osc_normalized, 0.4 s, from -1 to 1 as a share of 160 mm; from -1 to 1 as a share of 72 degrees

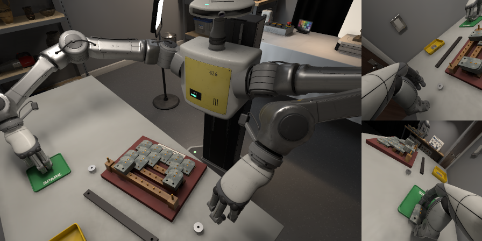R 726 -287 20, 0 0 -100, 15 99 0, 53, tips 13 17 134, 25 86 136, 7 85 135, -11 45 62. L 527 329 127, 0 0 -100, -97 23 0, 35, tips 14 -25 134, 25 -76 135, 7 -77 135, -11 -43 71. Base. Camera 772 408 589, -58 -50 -64, -63 78 -4

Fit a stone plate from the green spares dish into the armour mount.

[0.000, 0.004, 0.029, 0.000, 0.000, 0.000, 0.27, 0.000, 0.000, 0.000, 0.000, 0.000, 0.000, 0.000, 0.000, 0.000, 0.000, 0.000, 0.000, 0.000, 0.000, 0.000, 0.000, 0.000, 0.000, 0.31, 0.000, 0.000, 0.000, 0.000, 0.000, 0.000, 0.000, 0.000, 0.000, 0.000, 0.000, 0.000, 0.000, 0.000, 0.000]
